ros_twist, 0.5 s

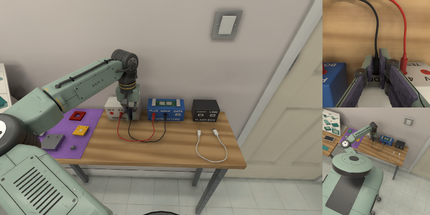R 709 133 58, -3 4 -100, 2 100 4, 10. Base. Head 0 41. Camera 240 0 516, 75 0 -66, 0 -100 0

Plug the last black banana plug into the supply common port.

twist: {linear: {x: 0.000, y: 0.000, z: 0.000}, angular: {x: 0.00, y: 0.00, z: 0.00}}
gripper: {position: 0.023}
cmd_vel: {linear: {x: 0.000, y: 0.000}, angular: {z: 0.000}}
head: {pan: 0.00, tilt: 0.00}
